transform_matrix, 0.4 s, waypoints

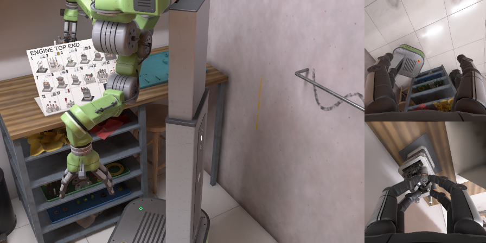R 600 -447 1030, 16 6 -99, -37 93 0, 19, tips 19 -17 146, 18 17 147, -18 17 146, -18 -17 146. L 96 468 924, 0 0 -100, 93 37 0, 126, tips 18 74 147, 18 -74 147, -18 -74 147, -18 74 147. Base. Camera -389 1312 1782, 18 -82 -54, -97 -23 2
right matrix: -0.916 -0.368 0.161 0.600 -0.363 0.930 0.063 -0.447 -0.173 -0.001 -0.985 1.030; gripper: 0.019; thumb: 0.019 -0.017 0.146; index: 0.018 0.017 0.147; middle: -0.018 0.017 0.146; ring: -0.018 -0.017 0.146
left matrix: -0.372 0.928 0.002 0.096 0.928 0.372 -0.001 0.468 -0.002 0.002 -1.000 0.924; gripper: 0.126; thumb: 0.018 0.074 0.147; index: 0.018 -0.074 0.147; middle: -0.018 -0.074 0.147; ring: -0.018 0.074 0.147
base: 0.000 0.000 0.000

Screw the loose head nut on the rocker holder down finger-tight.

right matrix: -0.299 -0.953 0.052 0.589 -0.939 0.303 0.165 -0.438 -0.173 0.001 -0.985 1.030
left matrix: -0.372 0.928 0.002 0.096 0.928 0.372 -0.001 0.468 -0.002 0.001 -1.000 0.924
